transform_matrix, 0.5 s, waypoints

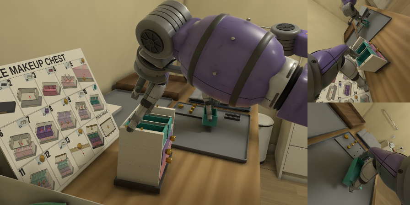R 570 -241 60, -17 -2 -98, 12 -99 0, 93, tips 14 -8 124, 24 100 125, 6 101 125, -10 42 56. L 677 250 196, 34 3 -94, -8 100 0, 96, tips 15 12 123, 23 -105 125, 6 -106 125, -10 -40 66. Base. Camera 499 814 426, 24 -92 -32, -95 -28 9
right matrix: 0.978 0.120 -0.171 0.570 0.118 -0.993 -0.023 -0.241 -0.173 0.002 -0.985 0.060; gripper: 0.093; thumb: 0.014 -0.008 0.124; index: 0.024 0.100 0.125; middle: 0.006 0.101 0.125; ring: -0.010 0.042 0.056
left matrix: -0.936 -0.079 0.343 0.677 -0.074 0.997 0.029 0.250 -0.344 0.002 -0.939 0.196; gripper: 0.096; thumb: 0.015 0.012 0.123; index: 0.023 -0.105 0.125; middle: 0.006 -0.106 0.125; ring: -0.010 -0.040 0.066
base: 0.000 0.000 0.000

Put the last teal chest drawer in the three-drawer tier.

right matrix: 0.738 0.662 -0.128 0.571 0.652 -0.749 -0.116 -0.137 -0.173 0.003 -0.985 0.133; gripper: 0.079; thumb: 0.015 0.013 0.127; index: 0.023 0.087 0.127; middle: 0.005 0.090 0.125; ring: -0.010 0.043 0.056
left matrix: -0.936 -0.079 0.343 0.676 -0.073 0.997 0.029 0.250 -0.345 0.002 -0.939 0.197; index: 0.024 -0.106 0.124; middle: 0.006 -0.106 0.126
